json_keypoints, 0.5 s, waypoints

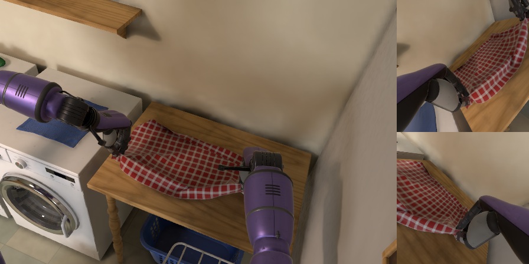R 834 -683 129, 0 0 -100, 98 17 0, 0, tips 27 62 216, 37 85 219, 7 83 217, -22 88 213, -48 91 191. L 767 -147 128, -1 0 -100, -97 26 1, 0, tips 27 -70 218, 37 -93 220, 7 -89 220, -22 -89 213, -48 -92 191. Camera -43 -713 1222, 68 19 -70, 36 -93 9
{"right": {"points": [834.4, -682.5, 249.0, 824.6, -684.5, 129.1, 844.3, -681.0, 129.0], "thumb": [26.7, 61.5, 216.1], "index": [37.0, 85.0, 218.9], "middle": [7.1, 83.0, 217.5], "ring": [-21.9, 87.8, 213.2], "little": [-48.2, 91.2, 191.0]}, "left": {"points": [767.7, -147.5, 248.5, 757.3, -144.7, 128.5, 776.6, -150.0, 128.4], "thumb": [26.9, -69.9, 218.0], "index": [37.0, -93.0, 219.8], "middle": [7.0, -88.8, 219.6], "ring": [-22.1, -88.6, 213.1], "little": [-48.2, -91.6, 191.2]}}

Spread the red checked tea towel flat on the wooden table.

{"right": {"points": [835.6, -682.6, 244.0, 825.6, -684.7, 124.0, 845.3, -681.2, 124.0], "thumb": [28.6, 80.0, 210.3], "index": [35.5, 73.3, 214.3], "middle": [7.4, 81.6, 216.1], "ring": [-22.0, 88.3, 213.2], "little": [-48.2, 91.9, 191.0]}, "left": {"points": [767.9, -148.8, 244.9, 757.9, -146.0, 124.9, 777.2, -151.2, 124.8], "thumb": [29.4, -96.7, 208.4], "index": [35.6, -78.4, 214.0], "middle": [7.7, -80.8, 215.7], "little": [-48.3, -91.9, 190.9]}}
